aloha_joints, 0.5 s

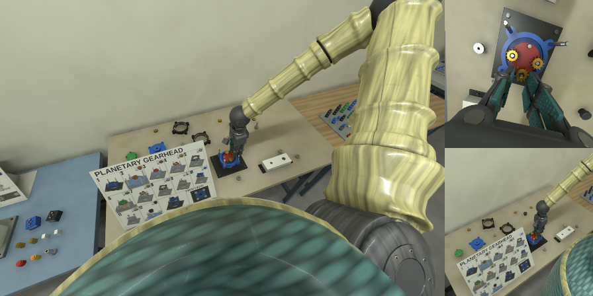R joints 124 43 23 127 -93 -43 -19, 555 -274 100, 0 0 -100, 100 -1 0, 26. Torso joints 799. Base. Head -21 53. Camera 119 -27 788, 55 -22 -80, -37 -93 0
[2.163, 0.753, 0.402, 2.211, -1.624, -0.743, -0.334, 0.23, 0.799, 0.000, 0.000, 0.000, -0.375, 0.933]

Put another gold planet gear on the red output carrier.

[2.157, 0.751, 0.399, 2.213, -1.648, -0.737, -0.297, 0.01, 0.799, 0.000, 0.000, 0.000, -0.374, 0.932]
